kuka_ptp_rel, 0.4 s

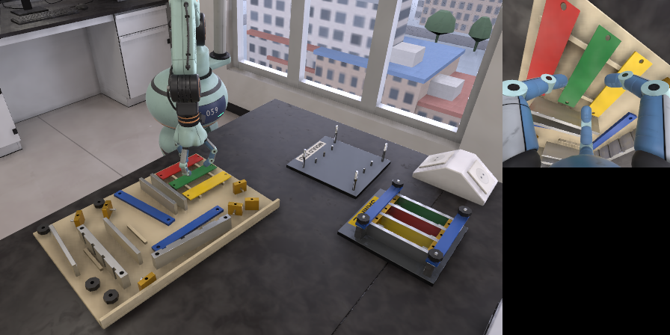R joints 42 39 102 4 35 -42, 374 -343 60, 0 0 -100, 100 -6 0, 59, tips 0 -38 140, 33 18 140, -33 19 140. Torso joints 322. Base. Camera 1137 -943 733, -54 61 -58, 75 66 0

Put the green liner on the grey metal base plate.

PTP_REL {A1 -0.29, A2 2.67, A3 -0.09, A4 0.28, A5 -2.60, A6 -0.05}
GRIP(59.9)
